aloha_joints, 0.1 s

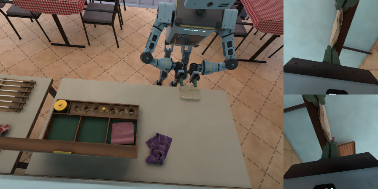R joints 76 23 -102 108 -51 -91 11, 501 -43 7, 100 7 6, -6 0 100, 3. L joints 75 28 -101 111 -52 -90 11, 501 70 7, 100 -6 5, 5 0 -100, 3. Torso joints 372. Base. Camera 1213 -401 1022, -50 3 -86, -6 100 6
[1.309, 0.480, -1.759, 1.931, -0.911, -1.563, 0.200, 0.03, 1.324, 0.403, -1.775, 1.882, -0.897, -1.583, 0.196, 0.03, 0.372, 0.000, 0.000, 0.000]

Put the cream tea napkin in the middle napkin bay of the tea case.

[1.352, 0.502, -1.723, 2.030, -0.775, -1.568, 0.124, 0.02, 1.352, 0.423, -1.722, 1.981, -0.767, -1.580, 0.116, 0.01, 0.371, 0.000, 0.000, 0.000]
